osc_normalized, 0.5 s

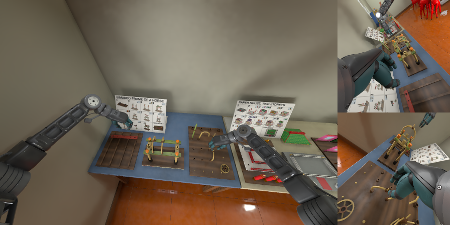R 567 -275 132, -1 1 -100, 0 100 1, 24, tips 15 27 124, 24 66 125, 6 66 125, -10 40 66. L 579 306 282, 0 1 -100, -10 100 1, 36, tips 15 -21 125, 24 -72 125, 6 -72 125, -10 -40 66. Base. Camera 237 7 856, 64 6 -76, 9 -100 0

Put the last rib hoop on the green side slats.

[-0.005, -0.001, -0.071, 0.001, 0.001, 0.014, 0.50, 0.000, 0.000, 0.000, 0.000, 0.000, 0.000, 0.000, 0.000, 0.000, 0.000, 0.000, 0.000, 0.000, 0.000, 0.000, 0.000, 0.000, 0.000, 0.25, 0.000, 0.000, 0.000, 0.000, 0.000, 0.000, 0.000, 0.000, 0.000, 0.000, 0.000, 0.000, 0.000, 0.000, 0.000]
